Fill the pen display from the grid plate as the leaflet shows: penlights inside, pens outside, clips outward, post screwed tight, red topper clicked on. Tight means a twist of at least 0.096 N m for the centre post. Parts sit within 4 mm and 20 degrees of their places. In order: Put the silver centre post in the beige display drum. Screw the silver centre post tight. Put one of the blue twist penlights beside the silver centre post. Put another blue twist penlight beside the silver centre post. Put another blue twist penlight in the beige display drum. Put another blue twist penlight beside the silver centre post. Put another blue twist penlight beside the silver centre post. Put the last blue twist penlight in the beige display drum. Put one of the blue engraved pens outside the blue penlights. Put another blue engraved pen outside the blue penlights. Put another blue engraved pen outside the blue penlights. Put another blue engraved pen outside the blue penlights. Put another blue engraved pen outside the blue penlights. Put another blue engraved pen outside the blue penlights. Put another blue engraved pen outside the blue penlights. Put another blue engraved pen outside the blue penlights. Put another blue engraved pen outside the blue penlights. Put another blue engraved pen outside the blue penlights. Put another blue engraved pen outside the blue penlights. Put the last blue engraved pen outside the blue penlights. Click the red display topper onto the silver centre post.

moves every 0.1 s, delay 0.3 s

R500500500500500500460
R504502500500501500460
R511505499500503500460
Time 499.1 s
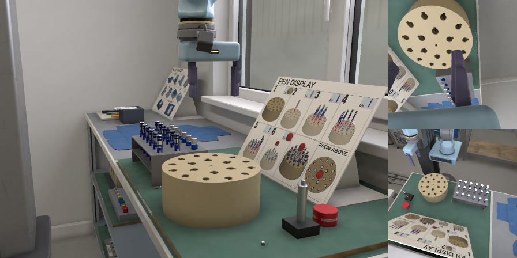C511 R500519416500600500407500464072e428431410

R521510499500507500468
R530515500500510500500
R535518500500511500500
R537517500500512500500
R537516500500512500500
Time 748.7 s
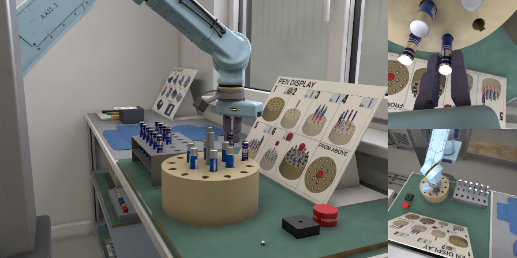C511 R520551464500600500422500562014e454457443

R500503500
R500502500
R500502500
R500502500
R500502500
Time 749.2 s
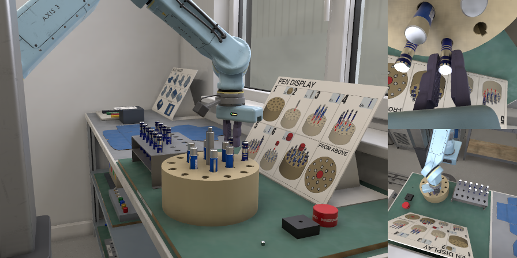C511 R520554464500600500422500562014e455458444

R500502500
hold
R500500500
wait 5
R500500500500500500515
R500500500500500500509
hold
hold
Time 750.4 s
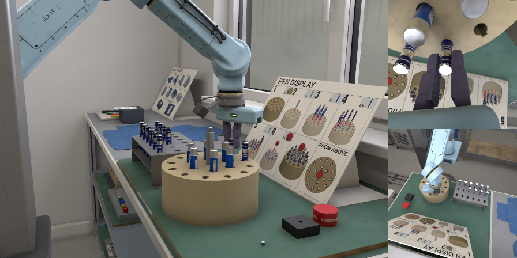C511 R520554464500600500422500562014e455458444

hold
R499500501
R498499501
R499499501
hold
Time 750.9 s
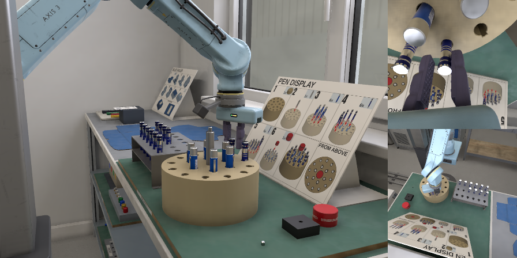C511 R520554464500600500422500562023e455458444

hold
hold
R500493500
R499484501
R494474505500502500500
R489470511500504500500
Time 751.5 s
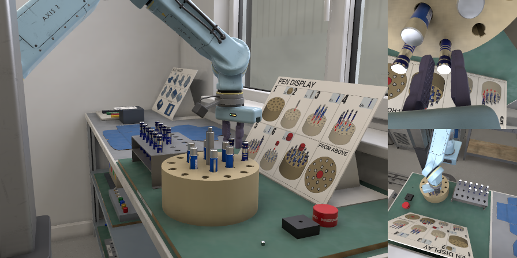C511 R520554465500600500422500562023e455458444

R481479520500507500500
R475492528500510500500
R471498533500511500500
R470498532500511500500
R470498531500511500500
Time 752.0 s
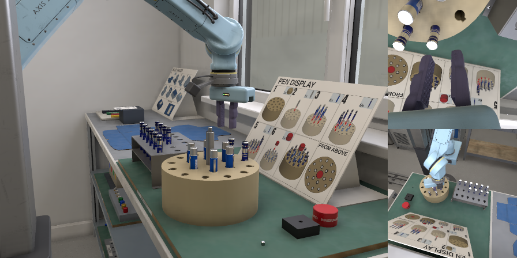C511 R515542469500600500426500567023e448452444

R471498531500511500500
R471498532500511500500
R471498531500511500500
R471499531500511500500
R471500531500511500500
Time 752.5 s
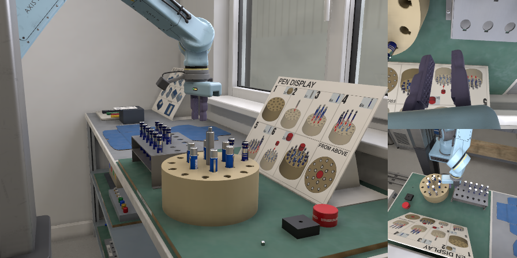C511 R499541487500600500442500581023e436451452

R474508528500510500500
R477516524501508500500
R486519515501505500500
R494517506
R499510501
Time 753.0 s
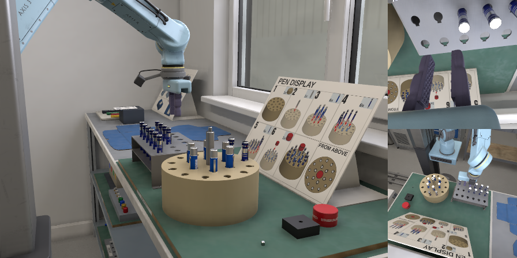C511 R484542504501600500460500591023e425453460

R499504500500500501500
R500500500
hold
hold
R501502499
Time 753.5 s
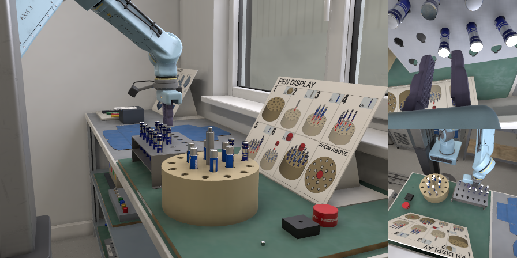C511 R479549508500600501464500593023e424457464

R501505499
R501509499
R500511500
R500512500
R500513500
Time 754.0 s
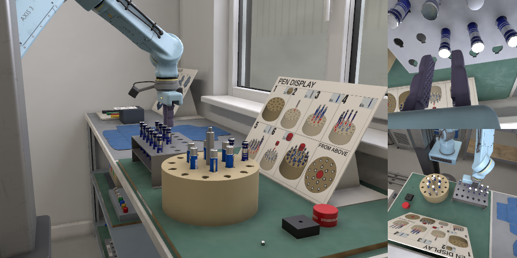C511 R480550508500600501464499593023e425457464

R501510499
R501506498
hold
hold
hold
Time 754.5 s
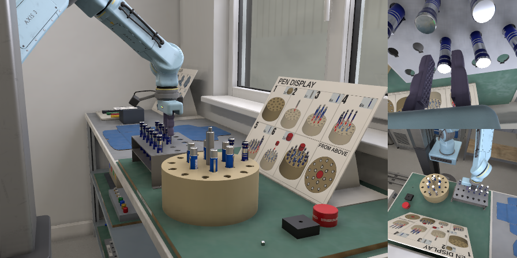C511 R480556507500600500464500593023e426460466

R500500500499500500486
hold
hold
hold
hold
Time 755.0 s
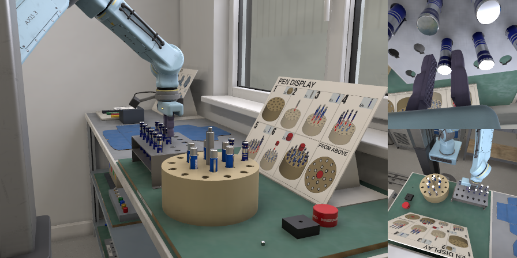C511 R480556507500600500464500593016e426460466

R500500500500500500495
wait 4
R500492500
R500483500
R499471499
R499463499
R500458499
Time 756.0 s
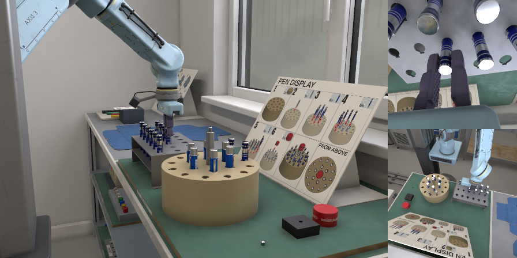C511 R480555507500600500464500593014e426459466

R501459499500500500500
R501459498500499500500
R503459496500497500500
R507464490500492500500
R512470484500487500500
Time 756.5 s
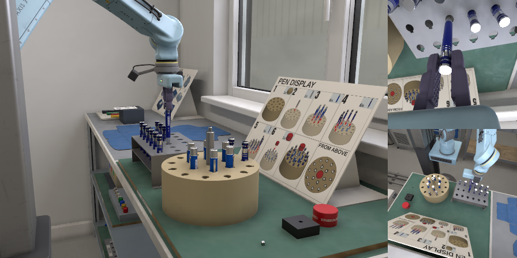C511 R480536506500600500464500593014e422452459

R516482479500484500500
R518493477500482500500
R518499476500482500500
R517500477500482500500
R517500477500482500500
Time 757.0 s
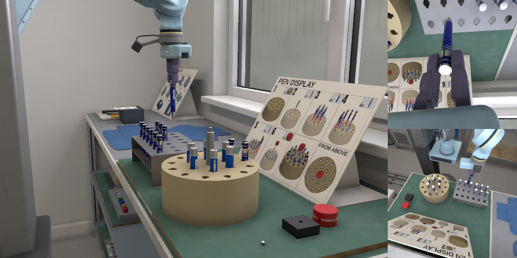C511 R485518500501600500448500585014e424445450

R518501477500482500500
R518500476500482500500
R517500477500482500500
R518500476500481500500
R518500477500482500500
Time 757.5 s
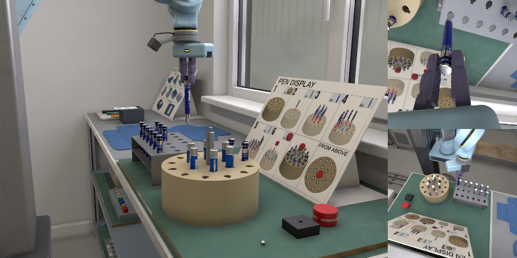C511 R495518487500600500422500562014e430443442

R518501476500482500500
R517504477500482500500
R514516481500485499500
R510528486500489499500
R506528492500494500500
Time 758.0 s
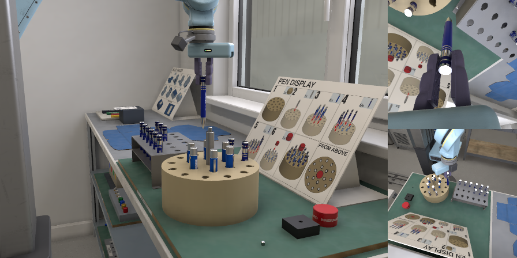C511 R504518474500600500405500532014e436442436

R503520497
R500510500
hold
hold
hold
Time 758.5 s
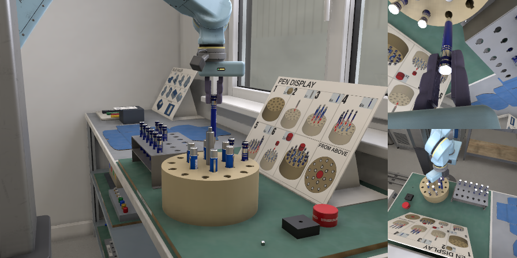C511 R509529467500600500401500515014e442444435

R500501500
R501503500499500500500
R501505501
R501505501
R500505500
R500506500
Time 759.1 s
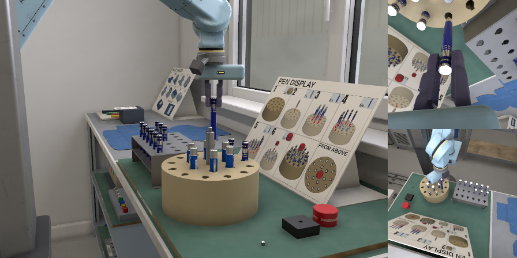C511 R509531467500600500401500515014e442445436

R500506500
R500506500
R500505500
R501505500
R501506500
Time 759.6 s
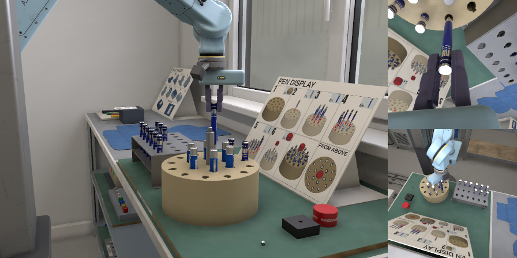C511 R509534468500600499401500515014e443446437

R500506500
R500505500
R500505500
R500505500
R500505500
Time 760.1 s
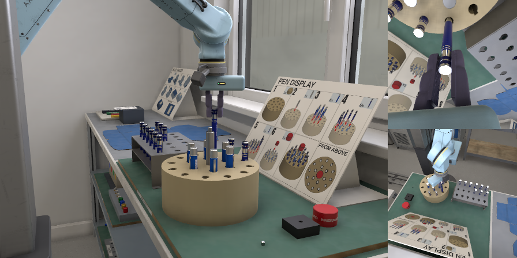C511 R509537468500600499401500515014e445447438

R500505500
R500506500
R500506500
R500506500
R500505500
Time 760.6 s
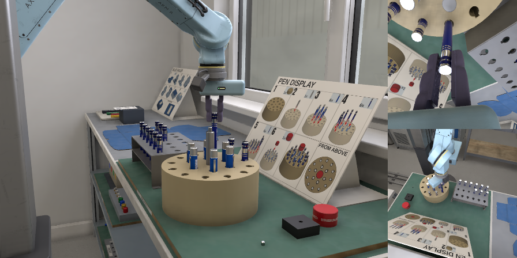C511 R510540468500600500401500515014e445448438

R500505500
R500505500
R500506500
R500506500
R500505500
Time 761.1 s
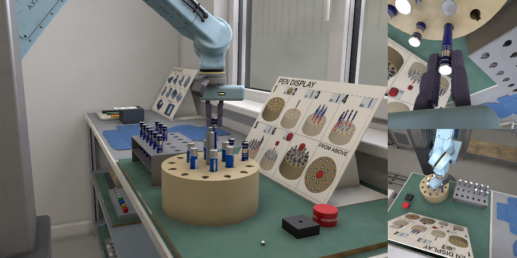C511 R510543468500600499401500515014e446449439

R499505500
R499506500
R500506500
R500506500
R500506500
